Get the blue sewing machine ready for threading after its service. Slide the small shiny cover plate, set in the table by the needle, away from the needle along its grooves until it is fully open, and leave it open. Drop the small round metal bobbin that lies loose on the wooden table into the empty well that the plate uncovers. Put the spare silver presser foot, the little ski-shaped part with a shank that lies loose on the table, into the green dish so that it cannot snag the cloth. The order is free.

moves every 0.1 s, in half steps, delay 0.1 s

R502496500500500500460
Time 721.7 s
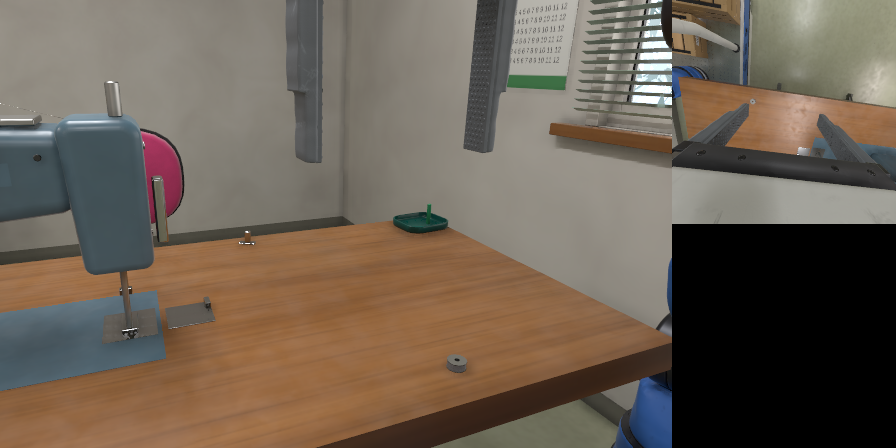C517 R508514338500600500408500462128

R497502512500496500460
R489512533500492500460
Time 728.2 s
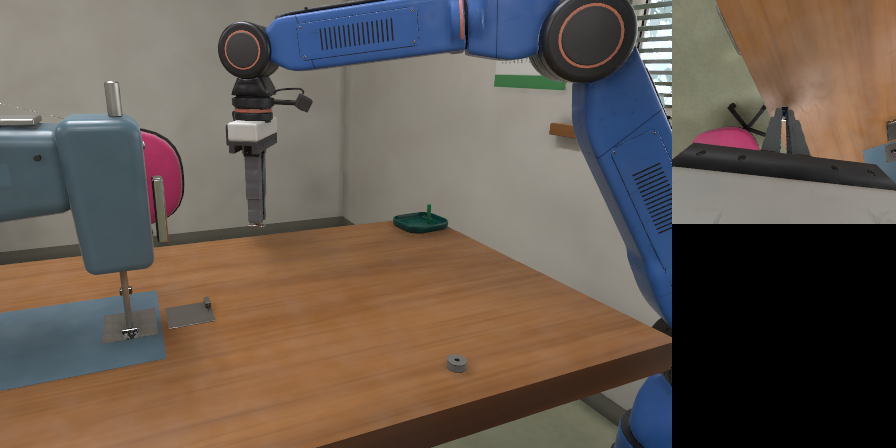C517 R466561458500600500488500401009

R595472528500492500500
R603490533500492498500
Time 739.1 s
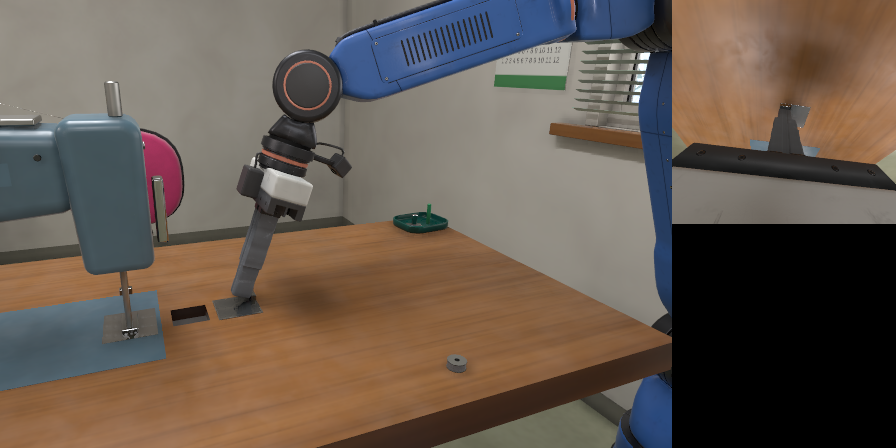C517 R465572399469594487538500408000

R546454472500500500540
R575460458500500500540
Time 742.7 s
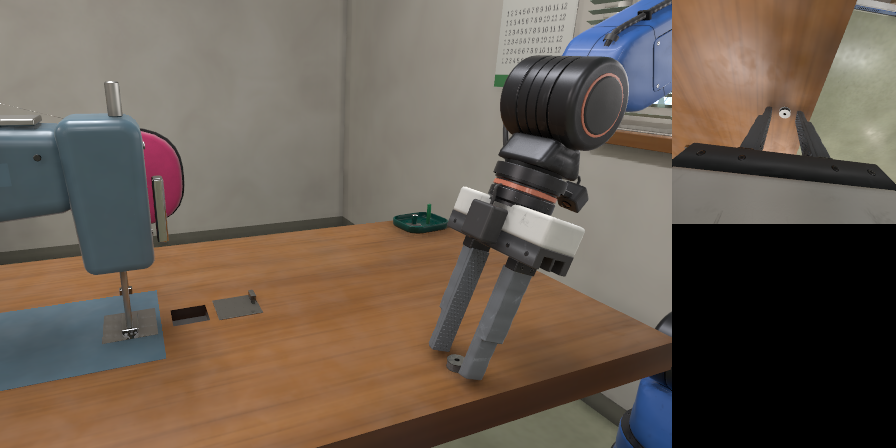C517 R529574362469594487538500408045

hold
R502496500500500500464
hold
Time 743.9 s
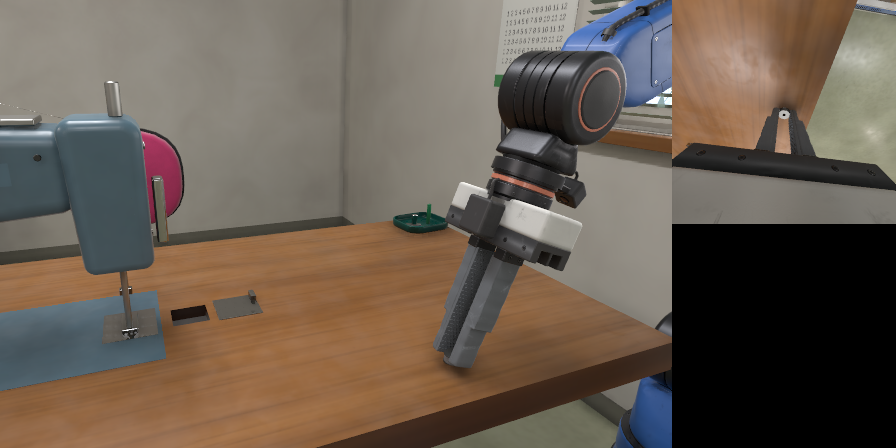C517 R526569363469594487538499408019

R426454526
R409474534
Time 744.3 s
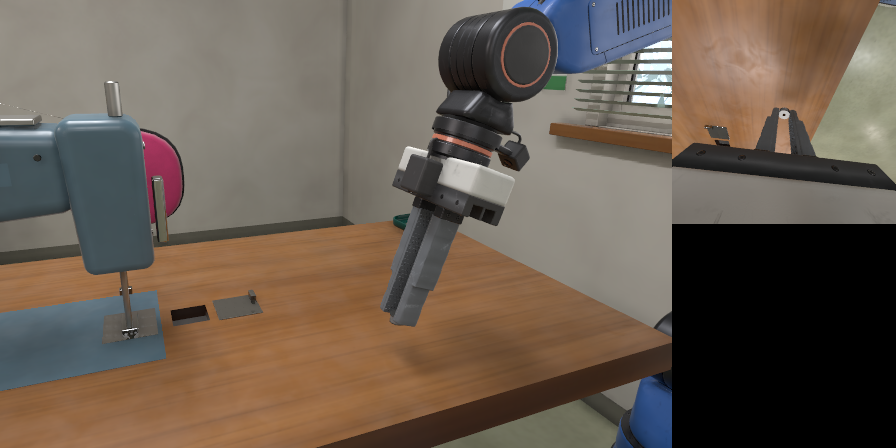C517 R508563369469594486538499408019

R401502537
R403502536
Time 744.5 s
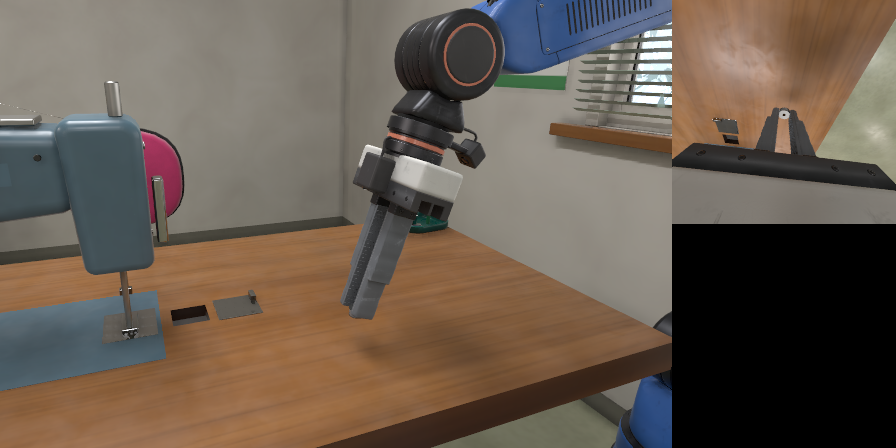C517 R497564373470594486538499408019

R401500539
R399498541
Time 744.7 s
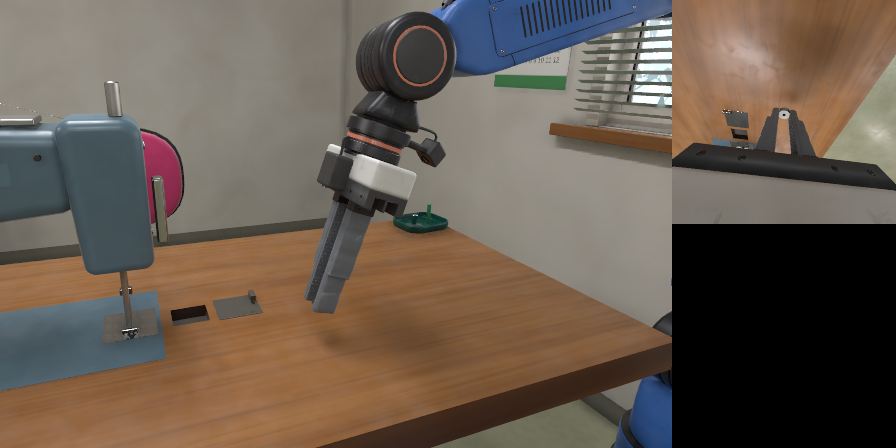C517 R487564378469594486538499408019

R399496541
R399496539
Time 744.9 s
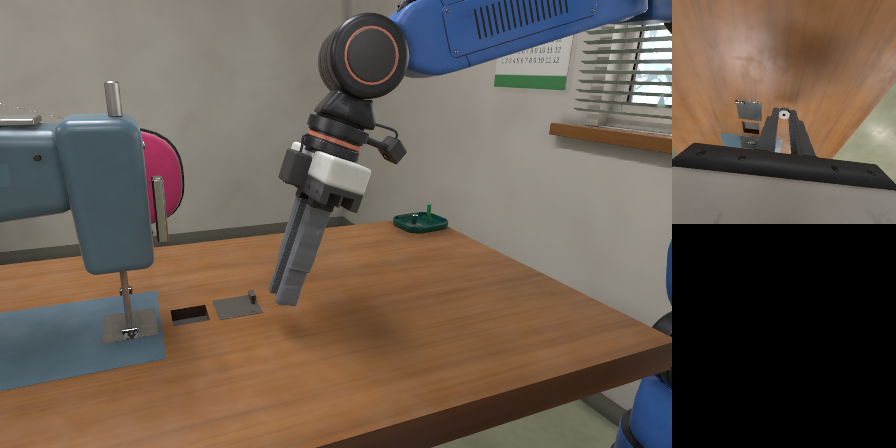C517 R476564382469594486538499408019

R401498537
R408504530
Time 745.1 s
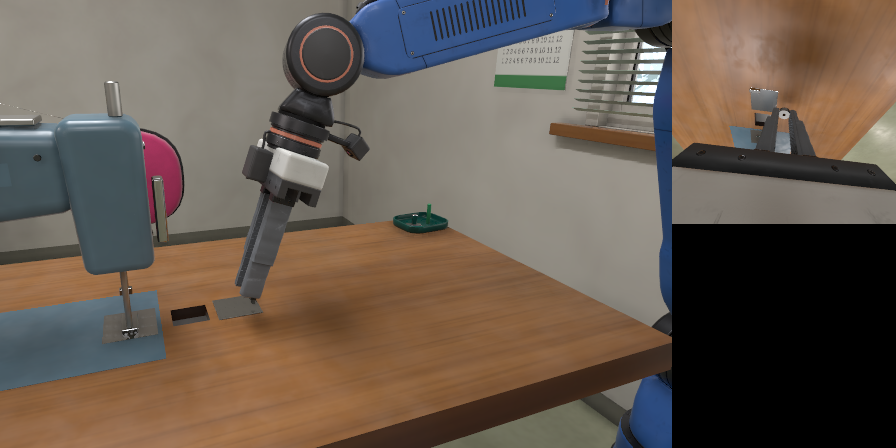C517 R465564386470594487538499408019

R421512521
R443524509
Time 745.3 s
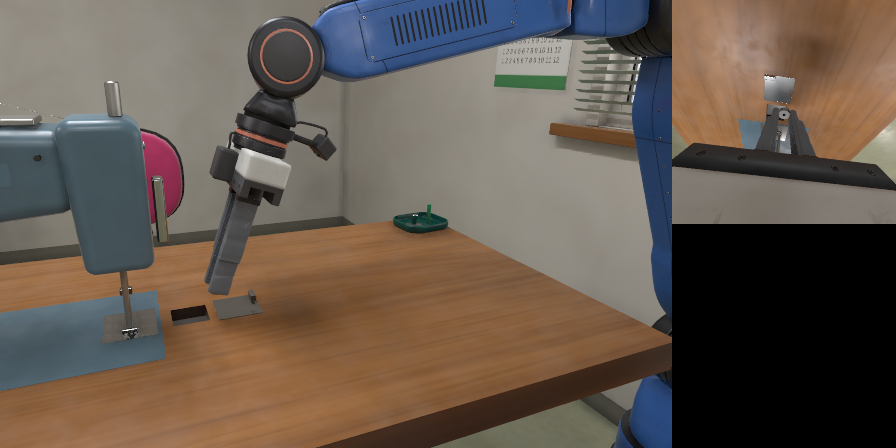C517 R456566389469594487538499408019

R464534497
R483530493
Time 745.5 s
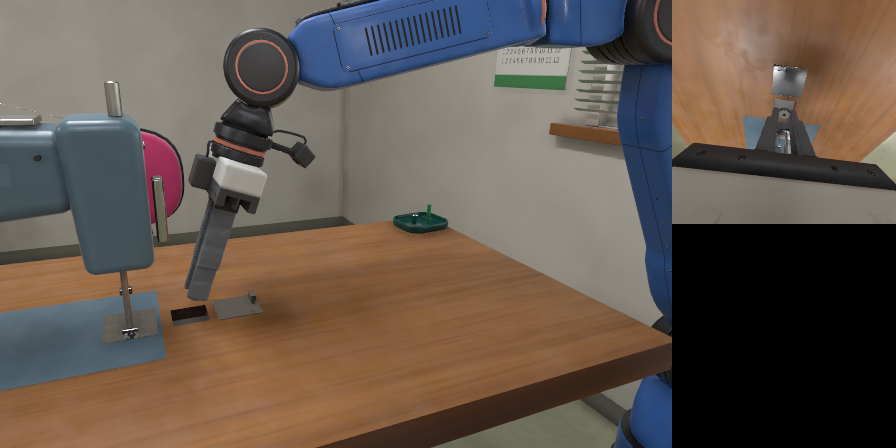C517 R452570389469594487538499408019

R496520494
R502508498
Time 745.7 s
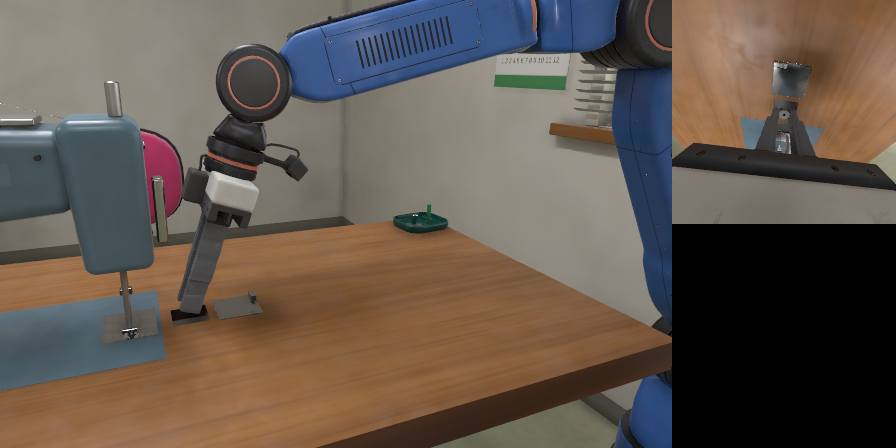C517 R451573388469594487538500408019

hold
hold
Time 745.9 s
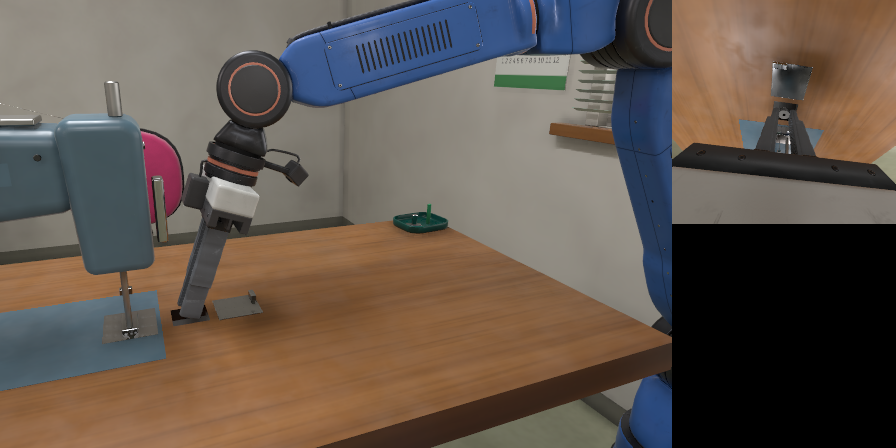C517 R451573388469594487538500408019

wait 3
R502494500
hold
hold
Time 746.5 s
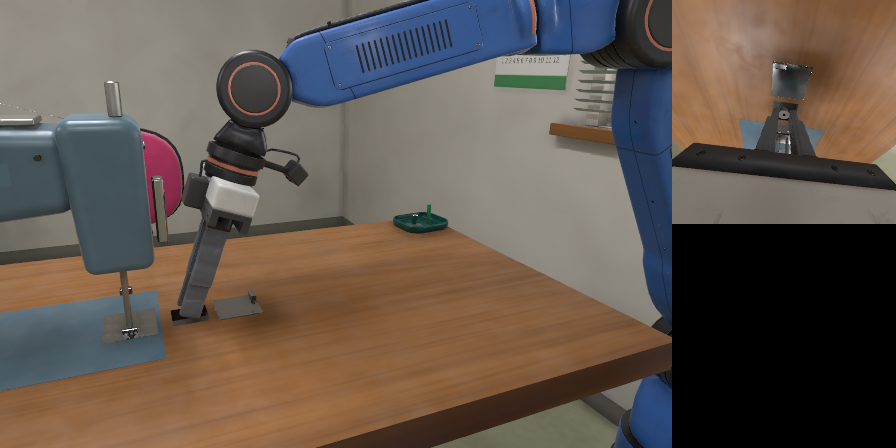C517 R451573388469594487538500408019

hold
R502496500500500500515
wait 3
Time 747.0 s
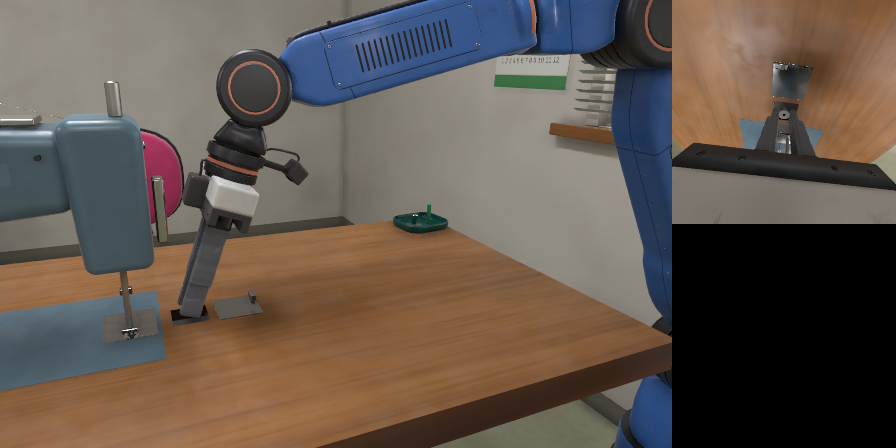C517 R451573388469594487538499408019

hold
hold
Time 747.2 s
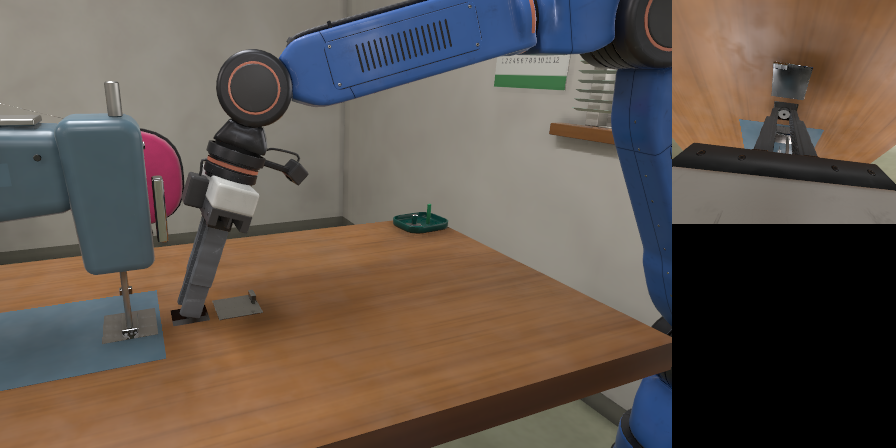C517 R451573388469594487538499408034

R506484499
R512462503
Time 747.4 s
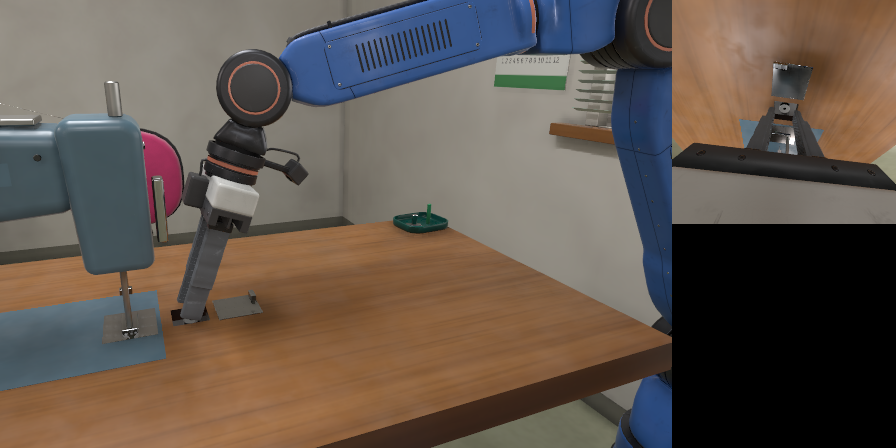C517 R451573388469594487538499408034

R527438508500500502540
R544422516500500502540
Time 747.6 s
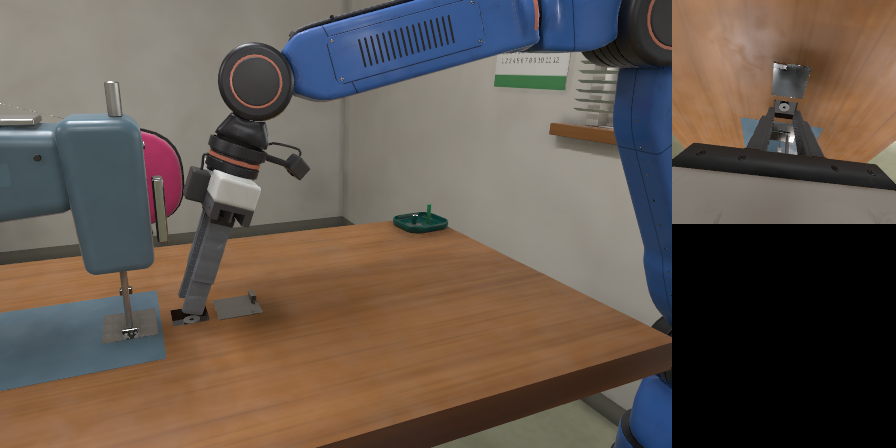C517 R452569389469594487538500407048

R556414521500500500516
R558418525
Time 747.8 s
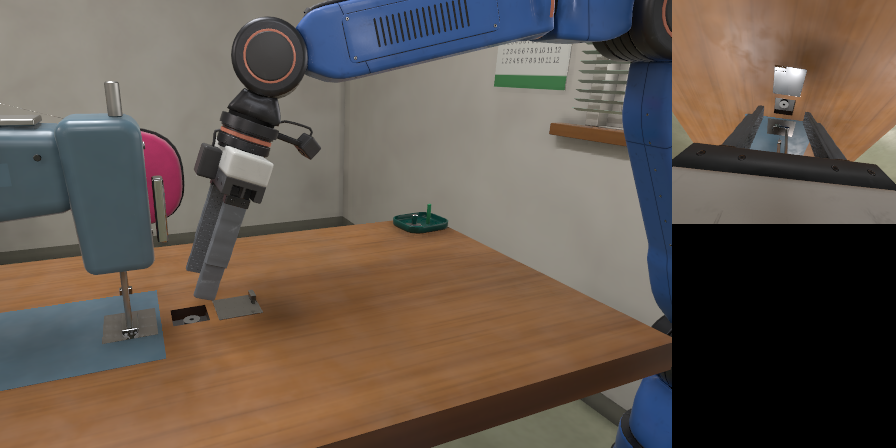C517 R457560391468594487538500407080

R552432522
R542450517
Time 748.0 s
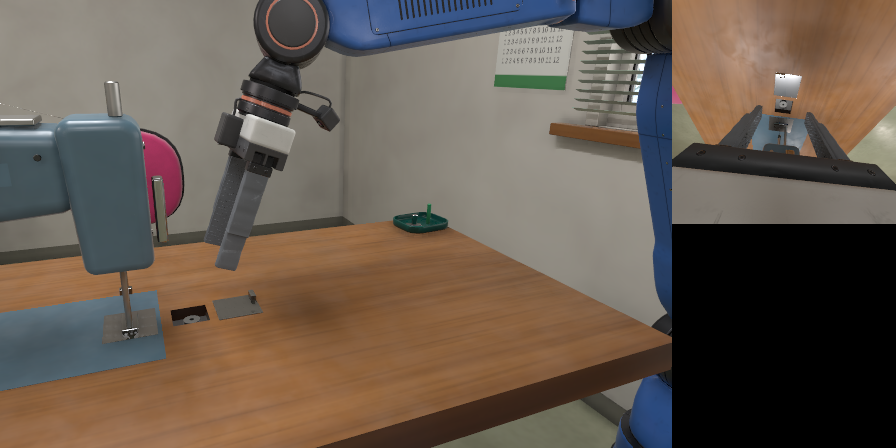C517 R463552394468594486538500407080

R525468510
hold
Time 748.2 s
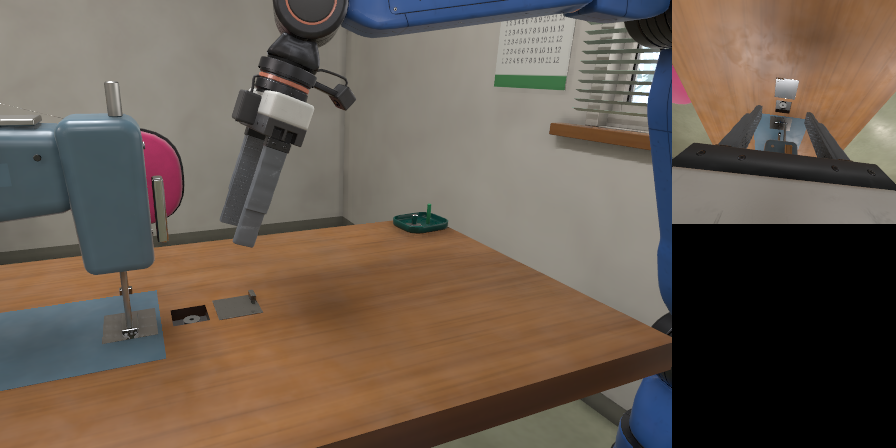C517 R467548395468594486538500407080

R504494500
hold
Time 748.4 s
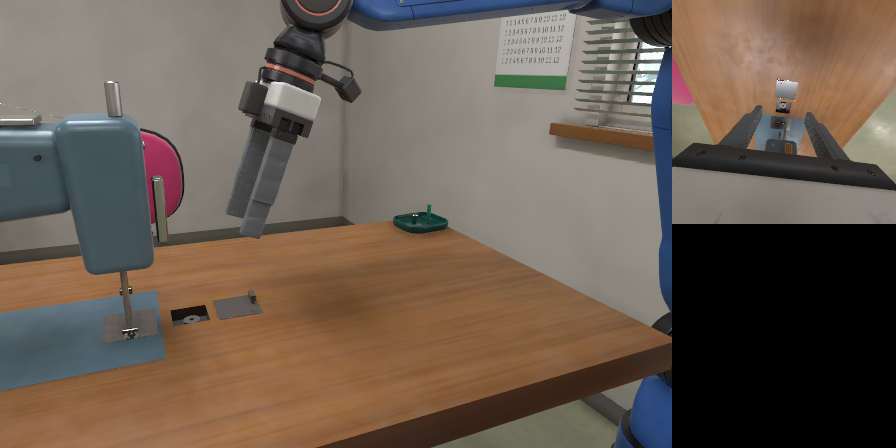C517 R467547395468594487538500407080

hold
hold
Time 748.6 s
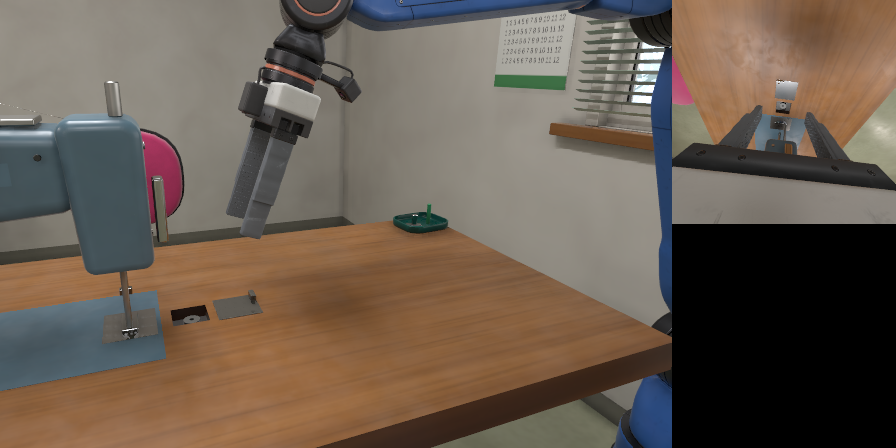C517 R467547396469594487538500407080

hold
hold
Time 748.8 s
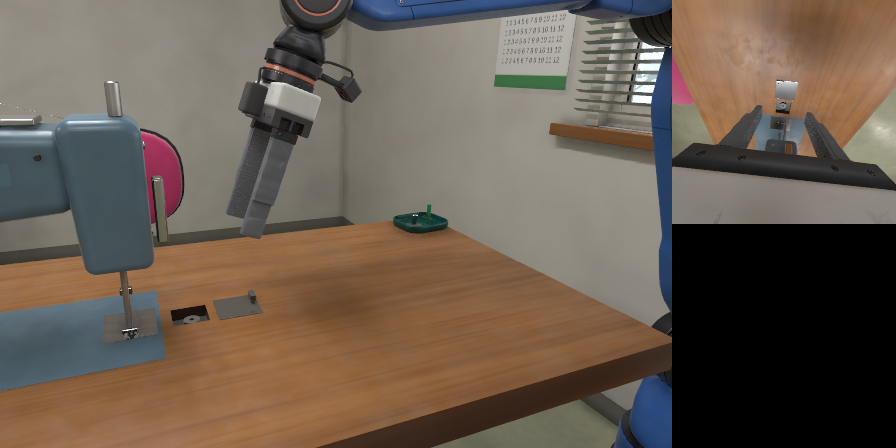C517 R467547396469594487538500407080

hold
hold
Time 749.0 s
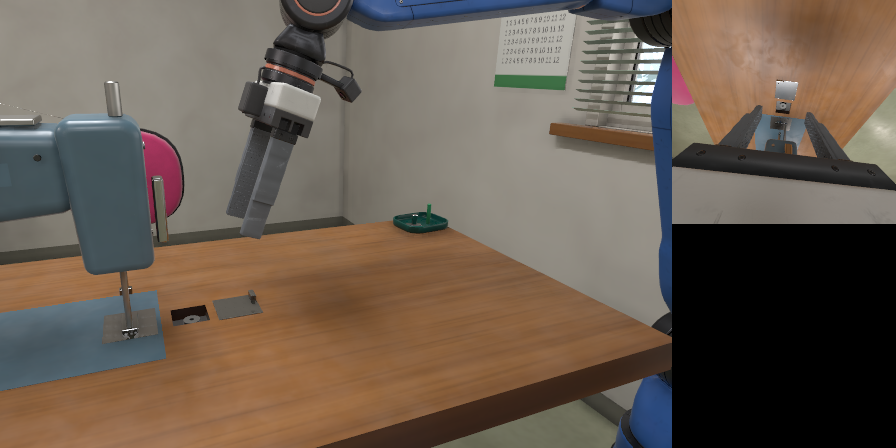C517 R467547395469594487538500407080

hold
hold
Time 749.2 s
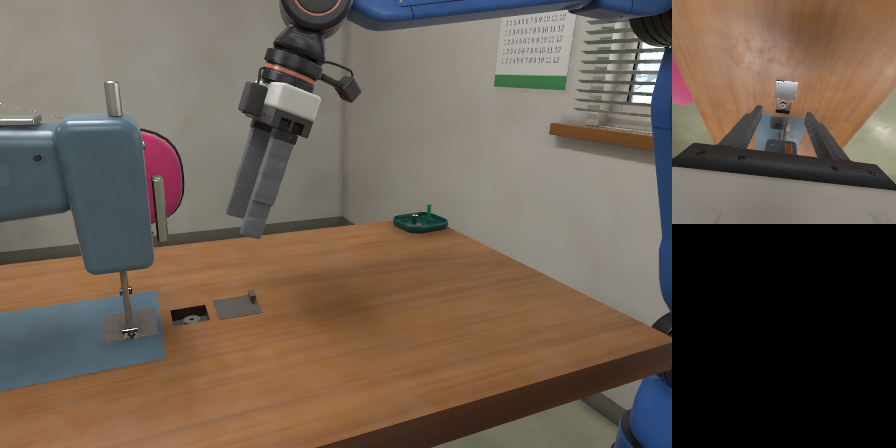C517 R467547395469594487538500407080

done
